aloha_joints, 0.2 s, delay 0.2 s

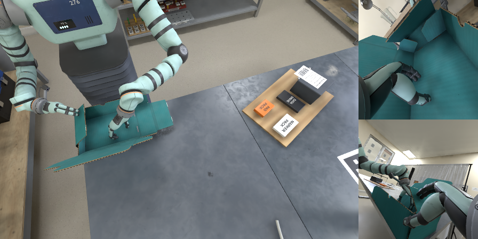R joints -8 18 -3 124 105 -57 -27, 365 -113 844, 20 78 -59, 64 36 68, 60, tips 13 3 105, 18 76 105, 3 77 105. L joints 46 34 -45 101 74 -74 14, 473 35 775, 0 0 -100, -44 90 0, 46, tips 12 -11 104, 18 -69 105, 4 -70 106. Torso joints 204. Base. Camera 867 176 1483, -46 14 -88, 31 95 -2
[0.801, 0.587, -0.779, 1.769, 1.298, -1.298, 0.238, 0.57, 0.012, -0.011, 0.104, 0.018, -0.069, 0.105, 0.004, -0.070, 0.106, -0.137, 0.320, -0.050, 2.162, 1.838, -1.001, -0.480, 0.75, 0.013, 0.003, 0.105, 0.018, 0.076, 0.105, 0.003, 0.077, 0.105, 0.204, 0.000, 0.000, 0.000]

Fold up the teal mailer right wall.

[0.845, 0.655, -0.763, 1.876, 1.378, -1.390, 0.365, 0.59, 0.013, -0.010, 0.104, 0.018, -0.070, 0.105, 0.004, -0.070, 0.106, -0.139, 0.321, -0.051, 2.165, 1.837, -1.002, -0.479, 0.74, 0.013, 0.004, 0.105, 0.017, 0.076, 0.105, 0.004, 0.076, 0.105, 0.204, 0.000, 0.000, 0.000]
